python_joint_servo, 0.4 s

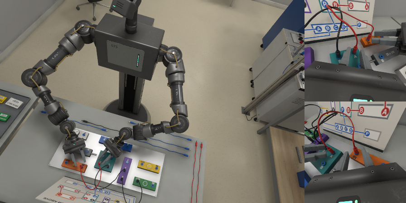R joints 69 29 -104 86 -1 -21 -97, 680 -71 890, 66 56 -51, 65 -76 0, 38. L joints 66 27 -105 96 5 -43 -96, 638 41 891, 75 -44 -49, -50 -87 1, 27. Torso joints 781. Base. Camera 885 224 1986, -56 0 -83, -24 96 16
right.servo_j([1.208, 0.510, -1.817, 1.493, -0.021, -0.358, -1.698])
right.gripper.move(0.038)
left.servo_j([1.155, 0.463, -1.835, 1.675, 0.087, -0.742, -1.669])
left.gripper.move(0.027)
torso.move(0.781)
base.move(0.000, 0.000, 0.000)

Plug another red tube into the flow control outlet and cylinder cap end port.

right.servo_j([1.195, 0.638, -1.847, 1.814, 0.023, -0.507, -1.775])
right.gripper.move(0.039)
left.servo_j([1.191, 0.641, -1.821, 1.941, -0.076, -0.847, -1.547])
left.gripper.move(0.022)
